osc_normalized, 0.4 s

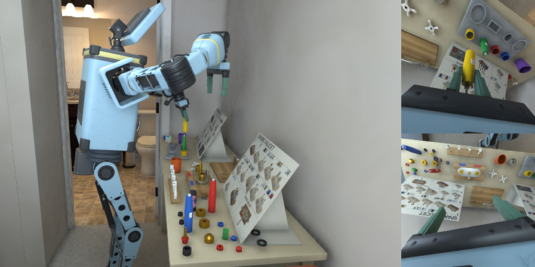R 337 -428 1232, 0 0 -100, 0 100 0, 110. L 403 15 1035, 34 -3 -94, 10 99 1, 26. Base. Camera -270 -1446 1317, 46 86 -22, 89 -46 4

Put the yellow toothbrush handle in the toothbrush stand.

[0.000, 0.000, 0.000, 0.000, 0.000, 0.000, -1.00, -0.027, -0.054, -0.522, 0.003, 0.001, 0.130, 1.00, 0.000, 0.000, 0.000]
